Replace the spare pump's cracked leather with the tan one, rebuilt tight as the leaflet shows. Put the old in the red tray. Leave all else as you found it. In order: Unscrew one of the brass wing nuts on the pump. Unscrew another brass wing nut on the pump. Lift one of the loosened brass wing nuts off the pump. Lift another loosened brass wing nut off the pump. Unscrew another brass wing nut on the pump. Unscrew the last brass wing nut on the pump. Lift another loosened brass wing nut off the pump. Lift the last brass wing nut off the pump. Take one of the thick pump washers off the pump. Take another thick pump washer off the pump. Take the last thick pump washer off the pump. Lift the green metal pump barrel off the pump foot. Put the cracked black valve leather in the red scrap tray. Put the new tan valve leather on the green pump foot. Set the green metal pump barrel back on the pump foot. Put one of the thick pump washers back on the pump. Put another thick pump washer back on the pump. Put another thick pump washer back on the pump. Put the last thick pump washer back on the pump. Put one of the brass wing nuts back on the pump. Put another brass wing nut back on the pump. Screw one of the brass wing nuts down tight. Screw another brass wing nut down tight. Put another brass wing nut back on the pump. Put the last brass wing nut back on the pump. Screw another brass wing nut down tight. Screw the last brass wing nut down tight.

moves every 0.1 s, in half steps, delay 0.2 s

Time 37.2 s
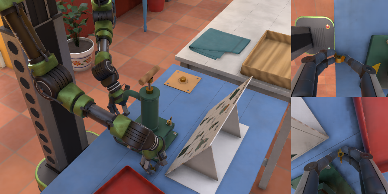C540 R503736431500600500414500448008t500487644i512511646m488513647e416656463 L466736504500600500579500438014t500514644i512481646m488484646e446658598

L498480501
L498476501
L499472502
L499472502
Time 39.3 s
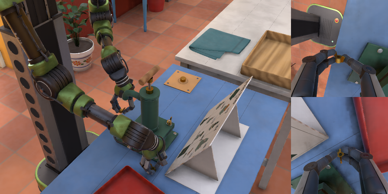C540 R503736431500600500414500448008t500487644i512511646m488512646e416656463 L469729505480598497592518464013t500514644i512482646m488485646e441659595

L513502504500468523500t500495499i500503500m500507498
L515502504502468523500i500502500
L515502504502468523500
L515500504500468523500t500494498i500503499m500508498
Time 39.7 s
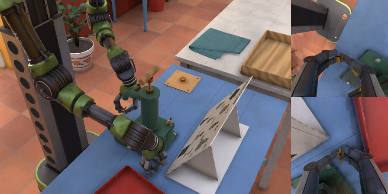C540 R503736431500600500414500448008t500487644i512511646m488512646e416656463 L472729505468594492593531482009t500513644i512487645m488486645e439660591

L513500504500468521500
L513500504500468521500t500494498i500504499
L513502504500468521500m500509497
L513502504500468523500
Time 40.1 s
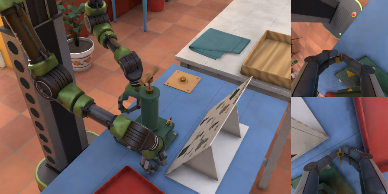C540 R503736431500600500414500448008t500487644i512511646m488512646e416656463 L474729505457589485590544500008t500512644i512489644m488486646e438660587

L513500504500468523500
L515500506500468523500i500501500
L515500506500468521500
L515502506500468521500
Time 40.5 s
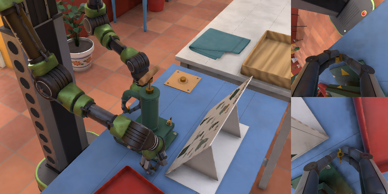C540 R503736431500600500414500448008t500487644i512511646m488512646e416656463 L476729506449582475581556517006t500512644i512491644m488486646e438661584

L513502506500468523500
L513502506498468522500
L513500506498468522500
L513500506500468521500
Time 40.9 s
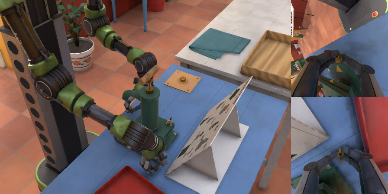C540 R503736431500600500414500448008t500487644i512511646m488512646e416656463 L479729506444575465568566532006t500512644i512491644m488486646e439661581

L513500506500468521500
L513502506500468523500
L513502506500468523500
L513502506500468523500
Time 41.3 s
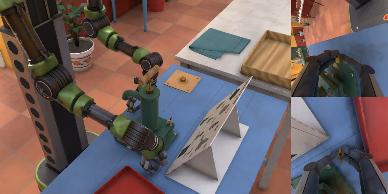C540 R503736431500600500414500448008t500487644i512511646m488512646e416656463 L481729507443567453552574543006t500512644i512491644m488486646e439661579

L513502506500468523500
L513502506500470523500
L513500506500470523500
L513500506500468523500m500510497
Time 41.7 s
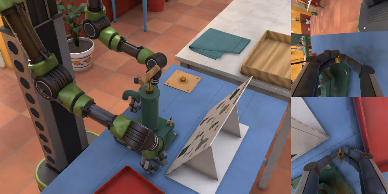C540 R503736431500600500414500448008t500487644i512511646m488512646e416656463 L484730507444559442531580551006t500512644i512491644m488486646e440661577

L513500506500468523500
L510502507500468523500
L511502505500470523500
L511502505500470523500
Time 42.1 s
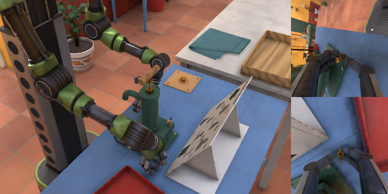C540 R503736431500600500414500448008t500487644i512511646m488512646e416656463 L487730508449551431509583555006t500512644i512491644m488486646e441662576

L513500506500468523500
L512500508500468523500
L512500508500468523500
L510500507499470525500
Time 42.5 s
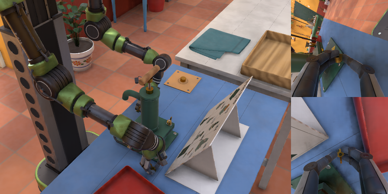C540 R503736431500600500414500448008t500487644i512511646m488512646e416656463 L489730509456544422487583554006t500512644i512491644m488486646e441662575

L511502505499470525500
L513502506499470525500t500494499i500501500m500510496
L513500506499470525500
L513500506497470524500
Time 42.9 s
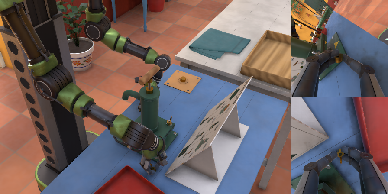C540 R503736431500600500414500448008t500487644i512511646m488512646e416656463 L492730509465538414465580550006t500512644i512491644m488486646e441662574

L510500507497470524500t500493498i500501500m500511496
L510500507497470524500
L510500507499470525500
L511500505499470525500
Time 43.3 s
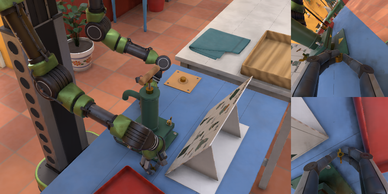C540 R503736431500600500414500448008t500487644i512511646m488512646e416656463 L494730510476533409445573540005t500512645i512492644m488486646e441662574

L513500506499470525500t500492497m500512495
L513500506497470524500
L510500507497470524500
L510500507497470524500
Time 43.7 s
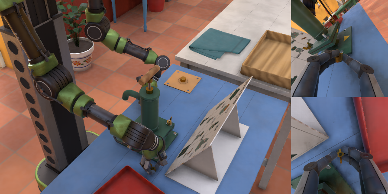C540 R503736431500600500414500448008t500487644i512511646m488512646e416656463 L497731511489530405429564529005t500512645i512493644m488486646e441662573

L510502507497470526500
L511502505497470526500
L511502505497470526500
L509502505497468524500
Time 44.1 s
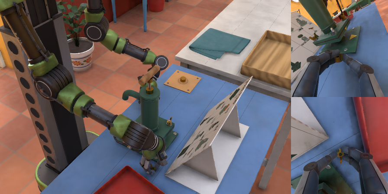C540 R503736431500600500414500448008t500487644i512511646m488512646e416656463 L500731512502527404416552513005t500512645i512493644m488486646e440662573

L509502507497468524500
L509502507495470524500
L510504507495470524500
L507506504493472523500
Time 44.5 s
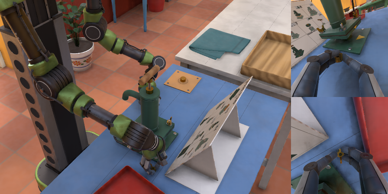C540 R503736431500600500414500448008t500487644i512511646m488512646e416656463 L502731513518527405407537493005t500512645i512493644m488486646e437661573

L505510504494474521500
L503514503495478517500
L501516502496484513500
L499520502
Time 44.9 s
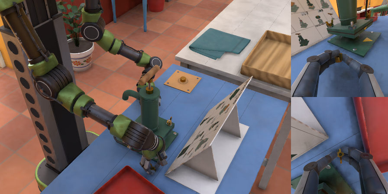C540 R503736431500600500414500448008t500487644i512511646m488512646e416656463 L504733514528527408406525479005t500512645i512493644m488486646e436661573

L498522499
L498516499
L498508499
hold
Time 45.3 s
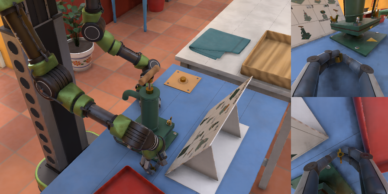C540 R503736431500600500414500448008t500487644i512511646m488512646e416656463 L504736514531527409406521474005t500512645i512493644m488486646e438661573

hold
Lt500494498i500501500m500509497
Lt500498499i500501500m500503499
Lt500501500i500499500m500499500
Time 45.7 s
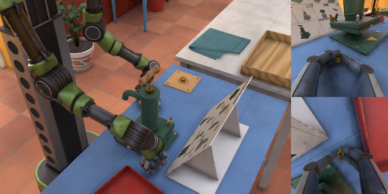C540 R502736431500600500414500448008t500487644i512511646m488512646e416656463 L504737514531527409406521474005t500512645i512493644m488486646e438661573

Lt500502500i500497500m500498500
Lt500503500i500495500m500496500
Lt500504499i500494500m500495500
Lt500514500i500486502m500485501
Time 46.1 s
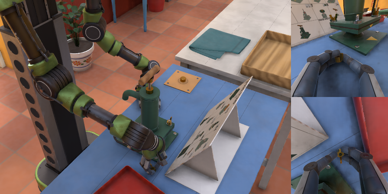C540 R502736431500600500414500448008t500487644i512511646m488512646e416656463 L504737514531527409406521474008t500514646i512492644m488485646e438661573

Lt500517499i500482502m500479500
Lt500513500i500484502m500478500
Lt500507500m500489500
Lt500504501m500501501
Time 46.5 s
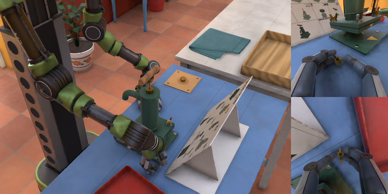C540 R503736431500600500414500448008t500487644i512511646m488512646e416656463 L504737514531527409406521474036t500527645i512478646m488470646e438661573

Lt500504501m500507501
hold
L496496505t500504501m500504500
L493492510i500499500
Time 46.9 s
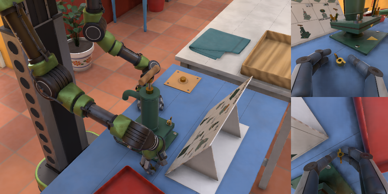C540 R503736431500600500414500448008t500487644i512511646m488512646e416656463 L504737514531527409406521474043t500530645i512471646m488467647e438661573

L490484520t500504500
L488476528t500501500
L486468535t500498500
L485466537t500497500
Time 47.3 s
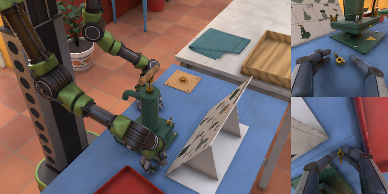C540 R503736431500600500414500448008t500487644i512511646m488512646e416656463 L503735516531527409406521474046t500534646i512471646m488470647e435661572

L488476528
L494488515
hold
hold
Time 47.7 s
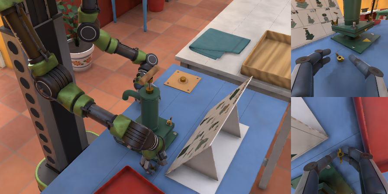C540 R502736431500600500414500448008t500487644i512511646m488512646e416656463 L501731522531527409406521474044t500531646i512470646m488470647e431660570

hold
L497498497503496503500t500494500i500504501m500505500
L496496493508494508500
L495494488515490515500i500505500m500505499
L498492485519488520500t500497499i500502499
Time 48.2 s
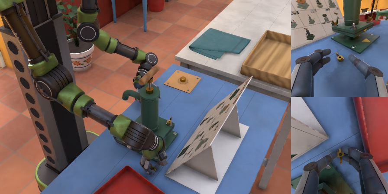C540 R503736431500600500414500448008t500487644i512511646m488512646e416656463 L501730521532529410406520473040t500529646i512472647m488472647e429660571

L501492484524486525500t500499500i500502500m500502500
L504492485525486528500
L507492490527484530500i500501500
L508494492527482530500
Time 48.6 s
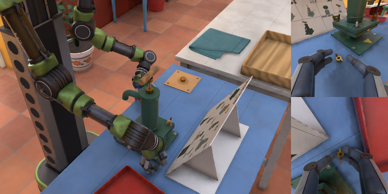C540 R502736431500600500414500448008t500487644i512511646m488512646e416656463 L501730519534544417406512468032t500525646i512475647m488475646e424659573

L509496496527482529500
L509496498525480528500
L506498500525480528500
L504498501526478526500
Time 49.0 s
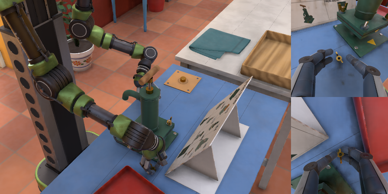C540 R503736431500600500414500448008t500487644i512511646m488512646e416656463 L503729518532563429409501460032t500525646i512476646m488476647e423659576

L501498502528478527500
L501498502528476525500
L498498501528476525500
L496498499528476525500
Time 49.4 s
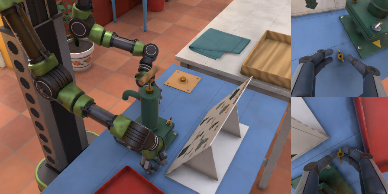C540 R503736431500600500414500448008t500487644i512511646m488512646e416656463 L504730518529578445415494447032t500525646i512476646m488476647e424659578

L495496496526478524500
L495496495526478524500
L498496493529478523500
L499496489529476523500
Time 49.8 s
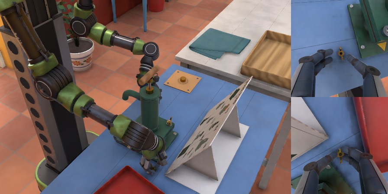C540 R503736431500600500414500448008t500487644i512511646m488512646e416656463 L503730518523590463425492435032t500525646i512476646m488476647e426659581

L500496485529478523500
L501496484528478525500
L502496484528482525500
L504498485525484522500
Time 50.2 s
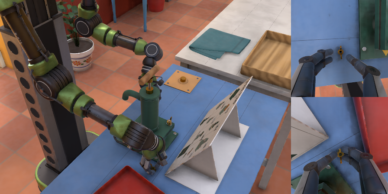C540 R503736431500600500414500448008t500487644i512511646m488512646e416656463 L503729517514597482435495424032t500525646i512476646m488476647e433660580

L504498487520486516500
L501498490515490513500
L500498494
L499498498503498503500
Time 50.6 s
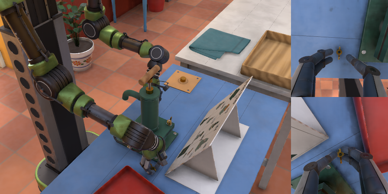C540 R503736431500600500414500448008t500487644i512511646m488512646e416656463 L504729514502600497444499417032t500525646i512476646m488476647e441662577

hold
hold
hold
L500510500
L500520500500502500500
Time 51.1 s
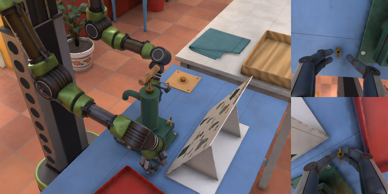C540 R502736431500600500414500448008t500487644i512511646m488512646e416656463 L504729514500600500445500416032t500525646i512476646m488476647e442662576

L500528500
L499528502
L498526501
L498524501
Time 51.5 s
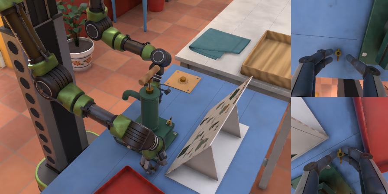C540 R503736431500600500414500448008t500487644i512511646m488512646e416656463 L504733514500600500444500417032t500525646i512476646m488476647e443662575

hold
hold
Rm500493497
hold
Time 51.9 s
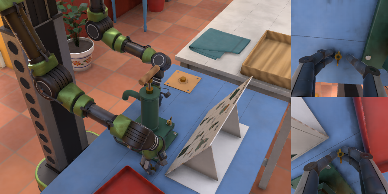C540 R503736431500600500414500448008t500487644i512511646m488512646e416656463 L504737514500600500444500417032t500525646i512476646m488476647e443662575

hold
Lt500494500i500505500m500505500
Rt500507498i500495498 L498500499500502500500
Lt500494500m500505500
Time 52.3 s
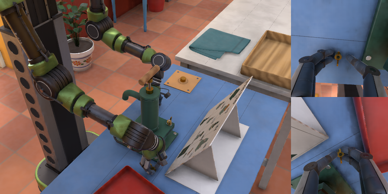C540 R503736431500600500414500448008t500487644i512511646m488512646e416656463 L504737514500600500444500417032t500525646i512476646m488476647e443662575

L500500500500500500500t500494500i500505500m500505500
L499500502t500494500i500505500m500505500
Lt500494500m500505500
Lt500494500i500505500m500505500
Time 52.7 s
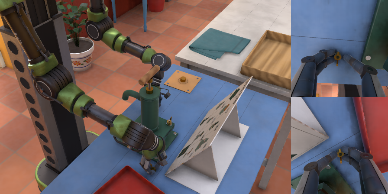C540 R503736431500600500414500448008t500487645i512511646m488512646e416656463 L504737514500600500444500417018t500518646i512482646m488482647e443662575

Lt500494500i500505500m500505500
Lt500499499m500501499
Lt500497499i500501500m500502499
Lt500492497i500503499m500506498
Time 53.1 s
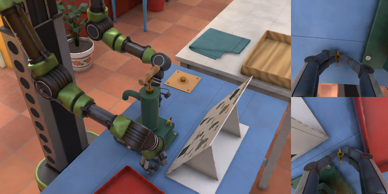C540 R502736431500600500414500448008t500487645i512511646m488512646e416656463 L504736514500600500444500417010t500513647i512486647m488485647e443662575

Lt500487495i500507497m500510497
Lt500485494i500509496m500512496
L499498502i500510496
L499488502m500512495
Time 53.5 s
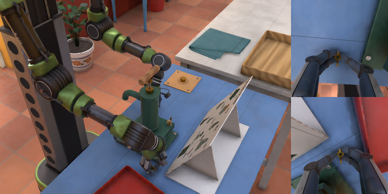C540 R503736431500600500414500448008t500487645i512511646m488512646e416656463 L504737514500600500444500417008t500511646i512487647m488485647e443662575

L499478502
L490470499m500513495
L474470495t500492497i500505498m500510497
L446480491
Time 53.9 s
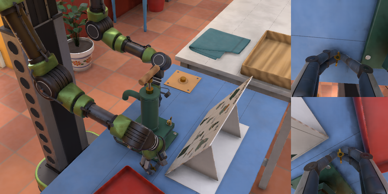C540 R503736431500600500414500448008t500487645i512511646m488512646e416656463 L504735514500600500444500417006t500510645i512488646m488486647e443662576

L422490488t500491496
L403496489t500491496m500510496
L397496488
L411504491
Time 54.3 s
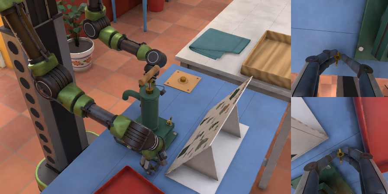C540 R503736431500600500414500448008t500487645i512511646m488512646e416656463 L494731512500600500444500417007t500511646i512488646m488485647e437661581

L433516494t500490496i500507498m500511496
L466528497t500489495i500508497m500512495
L488532499t500492496i500506497m500510496
L500522500i500505498
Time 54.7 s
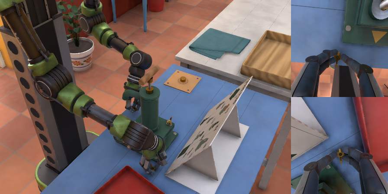C540 R502736431500600500414500448008t500487645i512511646m488512646e416656463 L480733511500600500444501417007t500511645i512488646m488485647e433659588

L500510500500498500500
L499502502
hold
Rm500494498
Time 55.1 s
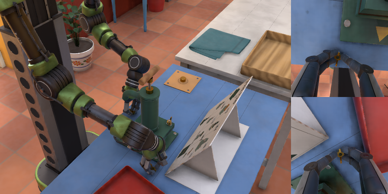C540 R503736431500600500414500448008t500487645i512511646m488512646e416656463 L480737510500600500445500417007t500511645i512488646m488486647e434660588

Rt500506498i500496499m500495499 Lt500493498i500504499m500507498
Rt500502499i500499499m500498499 L498498499t500498499i500501499m500503499
Rt500499500i500501500m500501500 L498496499t500501500i500499500m500499500
R499496502t500497500i500502500m500502500 Lt500502500i500498500m500498500
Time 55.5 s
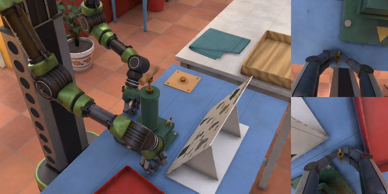C540 R502736431500600500414500448008t500487645i512511646m488513647e416656463 L480737511500600500445500417007t500511645i512488646m488486647e434660588

R499492502t500497500i500503500m500503500 L499492502t500503500i500497500m500497500
R498482501t500496500i500504500m500504500 L498482501t500504500i500496500m500496500
R498468499t500488500i500514500m500512500 L498466501t500514499i500487500m500488499
R500452500500498500500t500480500i500521500m500519500 L498448501t500520500i500480501m500482500
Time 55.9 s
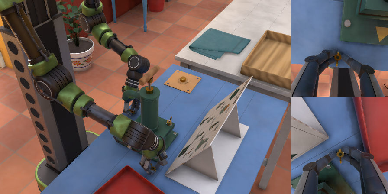C540 R503736431500600500414500448014t500484645i512513646m488515647e416656463 L480736510500600500445500417013t500514646i512486646m488483647e434659588

R500440500500496500500t500474500i500527500m500525500 L502434499t500526500i500474500m500476499
R492424508501490498500t500472500i500529500m500528500 L521430479499500502500t500527500i500472500m500473500
R474416518501482498500t500475500i500527500m500527500 L546432455t500527500i500473500m500474500
R443422525501476498500 L571438439
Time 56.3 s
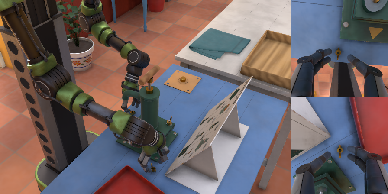C540 R503727431500600500415500447056t500462645i512535647m488535647e414656464 L480727510500600500445500417055t500536646i512465647m488464647e433659589

R415438530500472500500m500510499 L588442440499500502500
R400454538500470500500 L601448458m500497499
R397462550500472500500 L612454478
R403466564501472502500 L619464492
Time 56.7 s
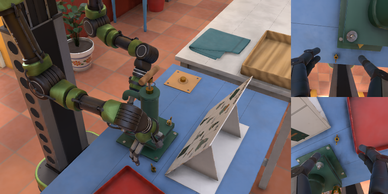C540 R493715435502600500424501436098t500442645i512557647m488557647e403660470 L492716500499600500445499417099t500558646i512443647m488442647e444662576

R409470572501474502500 L619470490
R421478573501474502500 L604476471501500498500
R431488568501476502500 L583482449501500496500
R444494553501482502500 L556486443
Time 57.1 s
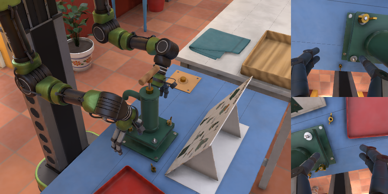C540 R476709445502600500435501424099t500441645i512558647m488558647e389662478 L513710498498600499445498417100t500559646i512442647m488442646e457661565

R456496537499486502500 L533490449
R473496521 L515492469
R487496511499496502500
hold
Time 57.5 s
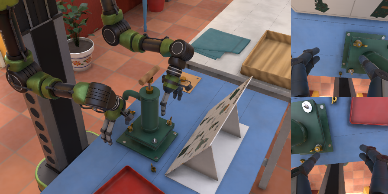C540 R467708454501600500444500417099t500441645i512558647m488558647e382662483 L523708489499600500445500417100t500559646i512442647m488442646e466659557

hold
hold
R498516501 L498514501
R498532501 L496530501
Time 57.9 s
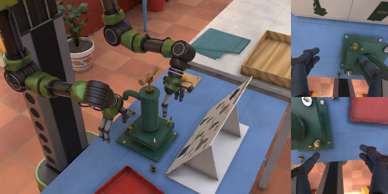C540 R466707455500600500445500417099t500441645i512558647m488558647e382662483 L523708488500600500445500417100t500559646i512442647m488442646e466659557

R498542501 L496542501
R500540500 L498540499
R502526494 L502526494
R504512487 L506510487
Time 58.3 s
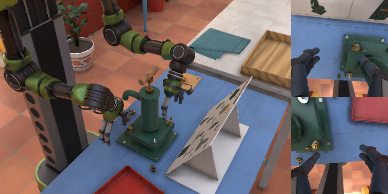C540 R466713455500600500445500417099t500441645i512558647m488558647e382662483 L523713488500600500445500417100t500559646i512442647m488442646e466659557

R508502479 L508500479
R513500477 L513498477
R523498477 L521498477
R532498482 L533498480
